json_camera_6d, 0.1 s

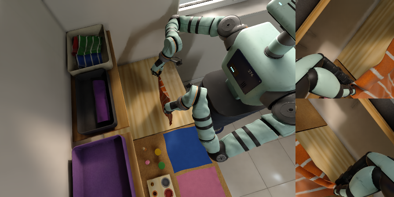R 59 -141 784, 13 37 92, -91 40 -4, 0, tips 11 30 105, 17 41 105, 4 40 106. L 119 63 692, 14 39 91, 98 -16 -8, 0, tips 12 -31 105, 17 -43 106, 3 -42 106. Base. Camera 955, -7 -40 -92
{"right": {"position": [0.059, -0.141, 0.784], "rotation": [0.384, 0.836, -0.393, -0.915, 0.403, -0.036], "gripper": 0.000, "thumb": [0.011, 0.030, 0.105], "index": [0.017, 0.041, 0.105], "middle": [0.004, 0.040, 0.106]}, "left": {"position": [0.119, 0.063, 0.692], "rotation": [-0.112, -0.909, 0.402, 0.984, -0.157, -0.081], "gripper": 0.000, "thumb": [0.012, -0.031, 0.105], "index": [0.017, -0.043, 0.106], "middle": [0.003, -0.042, 0.106]}, "base": [0.000, 0.000, 0.000]}

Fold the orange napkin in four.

{"right": {"position": [0.059, -0.141, 0.784], "rotation": [0.384, 0.836, -0.393, -0.914, 0.403, -0.036], "gripper": 0.000, "thumb": [0.013, 0.042, 0.101], "index": [0.016, 0.034, 0.102], "middle": [0.004, 0.035, 0.103]}, "left": {"position": [0.119, 0.063, 0.692], "rotation": [-0.112, -0.909, 0.402, 0.984, -0.157, -0.081], "gripper": 0.000, "thumb": [0.014, -0.046, 0.101], "index": [0.017, -0.035, 0.103], "middle": [0.003, -0.038, 0.104]}, "base": [0.000, 0.000, 0.000]}
